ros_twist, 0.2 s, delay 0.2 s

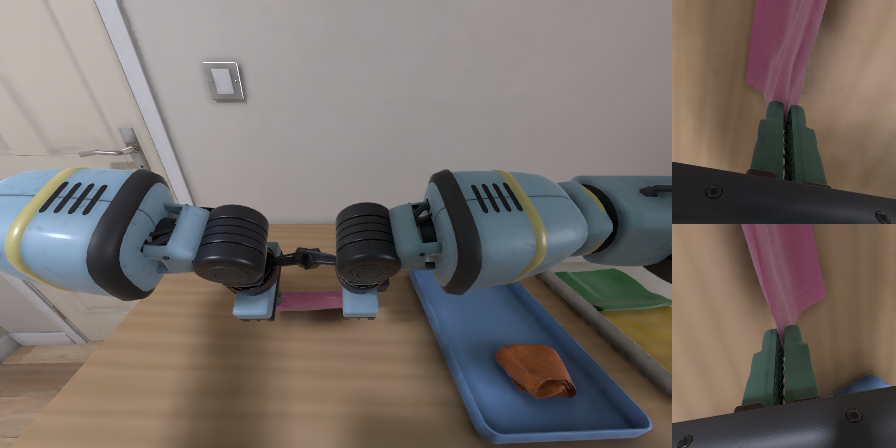R 533 -33 845, 40 0 -91, 91 1 40, 4. L 532 116 843, 41 1 -91, -91 -1 -41, 4. Base. Head 0 32. Camera 245 0 1188, 85 0 -53, 0 -100 0

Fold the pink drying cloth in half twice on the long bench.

right_twist: {linear: {x: -0.052, y: -0.002, z: -0.070}, angular: {x: 0.00, y: 0.02, z: -0.02}}
right_gripper: {position: 0.002}
left_twist: {linear: {x: -0.051, y: 0.000, z: -0.072}, angular: {x: 0.00, y: 0.08, z: 0.00}}
left_gripper: {position: 0.000}
cmd_vel: {linear: {x: 0.000, y: 0.000}, angular: {z: 0.00}}
head: {pan: 0.00, tilt: 0.00}
